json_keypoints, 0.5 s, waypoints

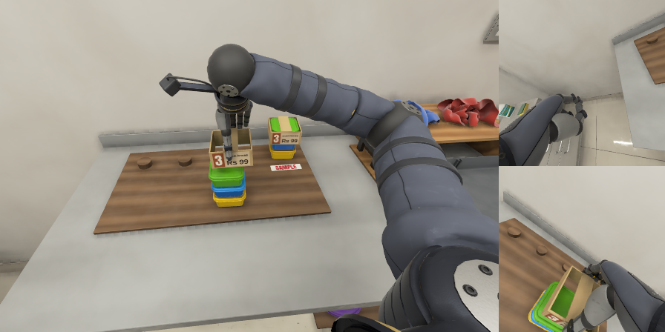R 533 -271 193, 0 0 -100, 86 -51 0, 95, tips 15 -11 123, 21 100 126, 4 98 125, -12 98 122, -28 96 107. L 529 333 216, -3 0 -100, -100 -2 3, 0, tips 33 -78 95, 28 -110 122, 5 -40 64, -10 -37 59, -22 -38 55. Base. Head -34 40. Camera 121 -48 503, 63 -43 -64, -56 -83 0
{"right": {"points": [533.0, -270.8, 312.7, 484.0, -241.6, 192.5, 582.8, -300.5, 192.9], "thumb": [14.9, -11.0, 123.2], "index": [20.8, 100.0, 125.8], "middle": [4.4, 98.0, 125.1], "ring": [-12.0, 97.7, 121.6], "little": [-27.8, 96.0, 106.5]}, "left": {"points": [532.6, 332.9, 336.1, 518.9, 332.4, 216.5, 538.9, 332.7, 215.9], "thumb": [33.0, -78.1, 94.7], "index": [28.5, -109.9, 121.6], "middle": [5.3, -40.4, 63.8], "ring": [-10.0, -37.2, 59.2], "little": [-22.0, -37.8, 54.6]}, "base": [0.0, 0.0, 0.000], "head": [-0.599, 0.698]}

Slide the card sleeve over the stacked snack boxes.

{"right": {"points": [529.8, -251.9, 286.5, 485.6, -226.6, 166.9, 571.9, -277.6, 166.2], "thumb": [13.9, -2.5, 125.2], "index": [21.2, 95.5, 127.3], "middle": [4.7, 94.5, 125.2], "ring": [-12.2, 93.9, 122.5], "little": [-27.8, 96.3, 107.0]}, "left": {"points": [532.4, 332.8, 336.0, 518.8, 332.3, 216.4, 538.8, 332.6, 215.8], "thumb": [33.0, -78.0, 94.7], "index": [28.0, -109.5, 121.9], "middle": [5.3, -40.4, 64.6], "ring": [-10.0, -37.3, 59.4], "little": [-21.8, -37.8, 54.7]}}
